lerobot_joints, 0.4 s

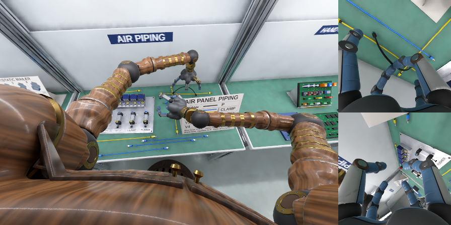R joints 39 68 -116 138 4 -53 -36, 497 150 277, 48 74 -48, -87 46 -16, 69, tips 0 -44 178, 45 0 179, 0 44 179, -45 0 179. L joints 18 71 -89 66 72 -83 56, 800 49 130, 0 0 -100, -99 -13 0, 0, tips 0 7 164, 115 0 177, -1 -10 163, -116 0 177. Torso joints 442. Base. Camera 103 17 870, 49 13 -86, 25 -97 0
{"right_j1.pos": 38.7, "right_j2.pos": 67.7, "right_j3.pos": -115.6, "right_j4.pos": 137.5, "right_j5.pos": 3.6, "right_j6.pos": -53.4, "right_j7.pos": -35.6, "right_grip.pos": 35, "right_thumb_x.pos": 0.0, "right_thumb_y.pos": -44.4, "right_thumb_z.pos": 178.4, "right_index_x.pos": 44.5, "right_index_y.pos": 0.0, "right_index_z.pos": 178.6, "right_middle_x.pos": 0.0, "right_middle_y.pos": 44.5, "right_middle_z.pos": 178.7, "right_ring_x.pos": -44.5, "right_ring_y.pos": 0.0, "right_ring_z.pos": 178.6, "left_j1.pos": 17.9, "left_j2.pos": 71.1, "left_j3.pos": -88.9, "left_j4.pos": 66.1, "left_j5.pos": 71.8, "left_j6.pos": -83.3, "left_j7.pos": 56.4, "left_grip.pos": 0, "left_thumb_x.pos": 0.0, "left_thumb_y.pos": 7.3, "left_thumb_z.pos": 163.8, "left_index_x.pos": 115.2, "left_index_y.pos": 0.0, "left_index_z.pos": 176.7, "left_middle_x.pos": -0.7, "left_middle_y.pos": -10.0, "left_middle_z.pos": 163.2, "left_ring_x.pos": -116.0, "left_ring_y.pos": 0.0, "left_ring_z.pos": 176.7, "t1.pos": 442.4, "forward.pos": 0.0, "left.pos": 0.0, "turn_left.pos": 0.0}

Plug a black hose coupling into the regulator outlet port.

{"right_j1.pos": 38.7, "right_j2.pos": 67.7, "right_j3.pos": -115.6, "right_j4.pos": 137.5, "right_j5.pos": 3.6, "right_j6.pos": -53.4, "right_j7.pos": -35.6, "right_grip.pos": 36, "right_thumb_x.pos": 0.0, "right_thumb_y.pos": -44.4, "right_thumb_z.pos": 178.4, "right_index_x.pos": 44.9, "right_index_y.pos": 0.0, "right_index_z.pos": 178.7, "right_middle_x.pos": 0.0, "right_middle_y.pos": 44.8, "right_middle_z.pos": 178.8, "right_ring_x.pos": -44.9, "right_ring_y.pos": 0.0, "right_ring_z.pos": 178.7, "left_j1.pos": 17.9, "left_j2.pos": 71.1, "left_j3.pos": -88.9, "left_j4.pos": 66.1, "left_j5.pos": 71.8, "left_j6.pos": -83.3, "left_j7.pos": 56.4, "left_grip.pos": 0, "left_thumb_x.pos": 0.0, "left_thumb_y.pos": -11.2, "left_thumb_z.pos": 146.0, "left_index_x.pos": 115.3, "left_index_y.pos": 0.0, "left_index_z.pos": 176.6, "left_middle_x.pos": -0.1, "left_middle_y.pos": 16.8, "left_middle_z.pos": 138.3, "left_ring_x.pos": -116.2, "left_ring_y.pos": 0.0, "left_ring_z.pos": 176.8, "t1.pos": 442.4, "forward.pos": -0.1, "left.pos": -0.1, "turn_left.pos": 0.0}
